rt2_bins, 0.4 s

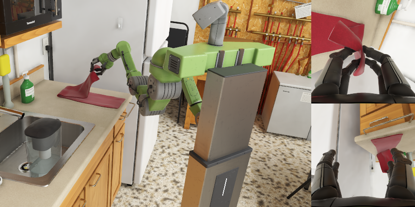R 592 -103 1021, 74 29 -61, -36 93 0, 126, tips 18 -74 147, 18 74 147, -18 74 147, -18 -74 147. L 789 196 1091, 62 45 -64, 36 57 74, 2, tips 18 1 146, 18 -16 148, -18 -4 147, -18 8 146. Camera -849 930 1709, 73 -55 -41, -56 -82 10

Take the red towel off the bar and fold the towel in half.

0 128 128 128 128 128 128 0 128 128 128 128 128 128 128 128 128 128 128 128 147 145 161 178 131 114 255 128 128 128 128 128 128 128 128 128 128 128 128
